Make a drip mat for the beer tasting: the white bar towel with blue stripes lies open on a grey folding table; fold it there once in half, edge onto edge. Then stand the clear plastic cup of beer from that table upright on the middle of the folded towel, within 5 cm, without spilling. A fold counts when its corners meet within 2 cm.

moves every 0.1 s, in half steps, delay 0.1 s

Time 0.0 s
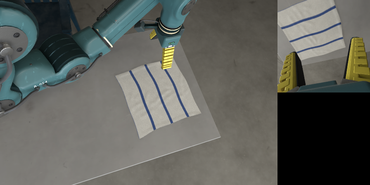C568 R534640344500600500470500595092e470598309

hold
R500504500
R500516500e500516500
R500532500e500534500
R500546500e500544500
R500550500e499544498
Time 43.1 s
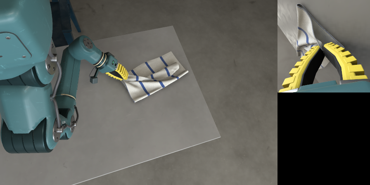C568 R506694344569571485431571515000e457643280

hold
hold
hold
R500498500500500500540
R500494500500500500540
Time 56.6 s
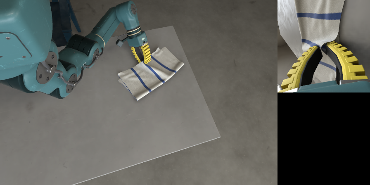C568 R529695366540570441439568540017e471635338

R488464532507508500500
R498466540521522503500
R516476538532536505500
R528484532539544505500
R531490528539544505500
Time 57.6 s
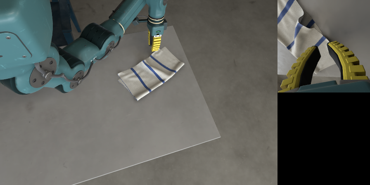C568 R538686381506597476481525595019e483626342

R534518525539540505500
R536522524528530503500
R533524521516516502500
R523514516507506500500
hold
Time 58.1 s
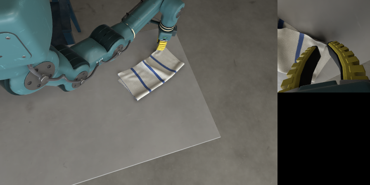C568 R547692388499600500508500600019e490625340

hold
hold
R497502499502482499515
R495506496500462500500
R494508494500446500500
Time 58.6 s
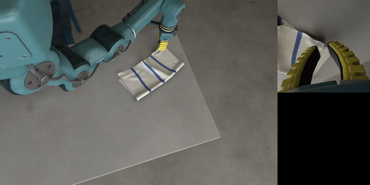C568 R547693387500600500494500600031e490626340

R496504498499436498500
R496506498499430498500
R496510498500432500500
R499516498500448500500
R499522498500466500500
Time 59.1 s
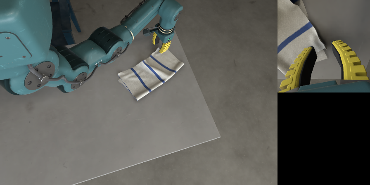C568 R546694387500600500443500582035e489627339

R500522500500482500500
R500518500
R500510500
hold
hold
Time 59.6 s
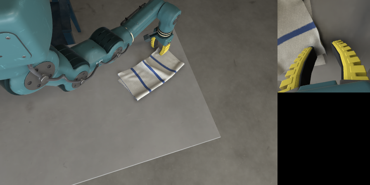C568 R546699387500600500434500575035e489627339

hold
R500502500500500500465
hold
hold
hold
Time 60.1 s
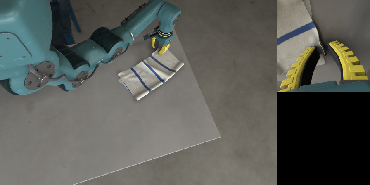C568 R546699387500600500434500575015e489627339

hold
hold
hold
hold
hold
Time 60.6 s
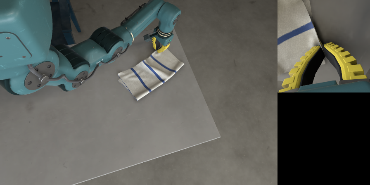C568 R546699387500600500434500575000e489627339

hold
hold
R503484501
R508468502499502498500
R519462507494502494500
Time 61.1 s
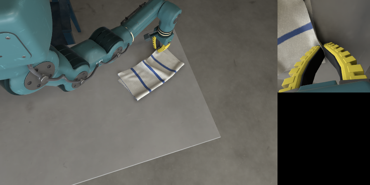C568 R546697387501600500434500575000e489627339

R526470509485504488500
R533488514478504481500
R535508513474504476500
R526524509477502480500
R513528506482500483500
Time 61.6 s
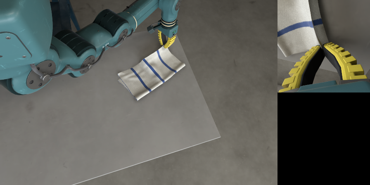C568 R554694389514597483438522575000e493619349

R504518502491500489500e502484525
hold
hold
hold
R500502500
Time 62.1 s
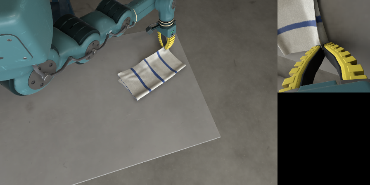C568 R555697390520595477440531574000e495614355

hold
R499502498
R500502500
hold
hold
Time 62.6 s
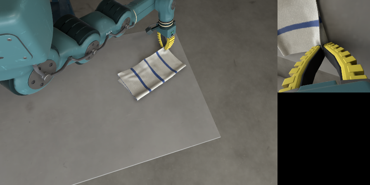C568 R555697389520595477440531574000e494614355

hold
hold
hold
hold
R500496500500500500540
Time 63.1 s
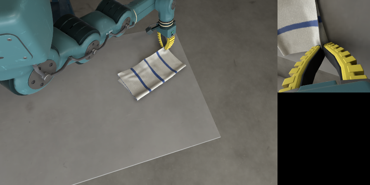C568 R555697390520595477440531574000e494614355

R500494500501500502540e494516487
R500498500512500511540
R502504499524500522531
R504506499529500526500
R502506503528500524500
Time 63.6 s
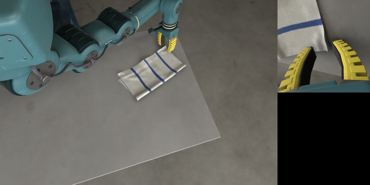C568 R555697390510599489437515576044e495618350

R493506512518500517500
R485506517
R481506522
R481504522
R483502521
